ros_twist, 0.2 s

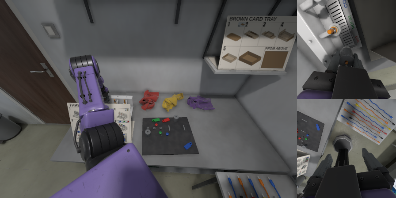R 391 -162 493, 0 0 -100, 0 -100 0, 94. L 176 766 143, 0 0 -100, -96 -30 0, 40. Base. Head 53 45. Camera 98 65 783, 42 56 -71, 80 -60 0

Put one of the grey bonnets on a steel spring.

right_twist: {linear: {x: 0.000, y: 0.000, z: 0.000}, angular: {x: 0.00, y: 0.00, z: 0.00}}
right_gripper: {position: 0.094}
left_twist: {linear: {x: 0.000, y: 0.000, z: 0.000}, angular: {x: 0.00, y: 0.00, z: 0.00}}
left_gripper: {position: 0.032}
cmd_vel: {linear: {x: 0.000, y: 0.000}, angular: {z: 0.00}}
head: {pan: 0.00, tilt: 0.00}
